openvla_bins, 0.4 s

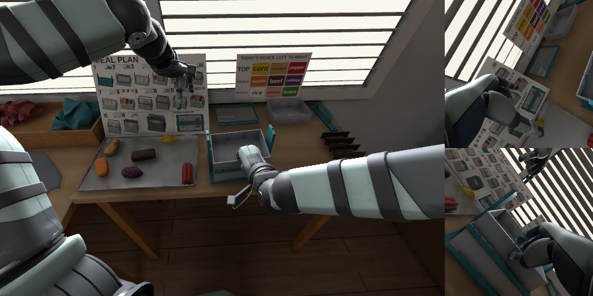R 57 41 546, -8 21 97, -21 -96 19, 0, tips 12 31 104, 20 44 105, 2 41 105, -8 36 47. L -105 -147 537, -1 70 72, -26 69 -68, 56, tips 12 8 104, 12 -86 105, 5 -37 62, -8 -34 55. Base. Head 21 46. Camera 514, 0 -69 -72

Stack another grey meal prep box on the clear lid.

130 132 126 126 126 130 0 128 128 128 128 128 128 128 128 128 128 128 128 128 128 128 128 128 128 177 128 128 128 128 128 128 128 128 128 128 128 128 128 128 128 128 128
